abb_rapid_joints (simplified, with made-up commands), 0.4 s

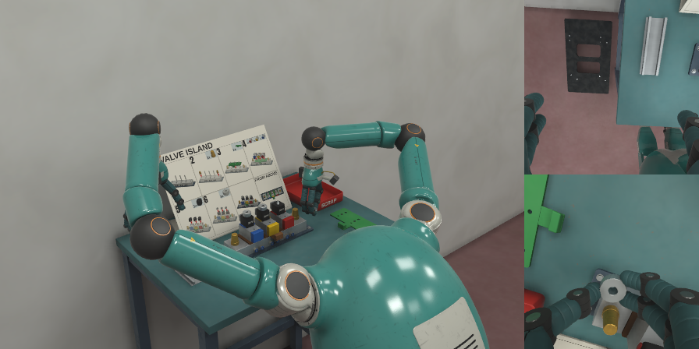R joints 140 77 -84 113 115 -93 -47, 456 -178 95, 0 0 -100, -40 92 0, 16, tips 0 -17 145, 12 16 146, -12 14 147. L joints 169 86 -104 84 -61 115 -57, 470 346 261, 0 0 -100, 0 -100 0, 126, tips 0 75 145, 12 -74 147, -12 -74 147. Torso joints 321. Base. Camera -750 920 1007, 72 -54 -44, -61 -79 -3
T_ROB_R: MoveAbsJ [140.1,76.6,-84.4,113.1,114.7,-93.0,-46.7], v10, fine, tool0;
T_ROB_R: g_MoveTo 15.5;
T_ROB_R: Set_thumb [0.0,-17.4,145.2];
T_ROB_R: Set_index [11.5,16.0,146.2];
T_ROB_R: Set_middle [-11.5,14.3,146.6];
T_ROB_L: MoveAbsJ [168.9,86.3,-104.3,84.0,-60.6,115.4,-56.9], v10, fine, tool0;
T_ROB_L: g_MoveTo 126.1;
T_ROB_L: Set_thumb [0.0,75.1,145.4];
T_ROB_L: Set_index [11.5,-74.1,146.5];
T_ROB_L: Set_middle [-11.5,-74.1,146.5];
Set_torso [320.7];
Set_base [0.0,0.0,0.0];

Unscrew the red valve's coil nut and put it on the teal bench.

T_ROB_R: MoveAbsJ [135.3,81.9,-87.0,121.6,110.0,-86.5,-22.6], v150, fine, tool0;
T_ROB_R: g_MoveTo 0.6;
T_ROB_R: Set_thumb [0.0,-2.0,139.0];
T_ROB_R: Set_index [11.5,5.3,142.3];
T_ROB_R: Set_middle [-11.5,3.7,142.1];
Set_base [0.1,0.0,0.0];
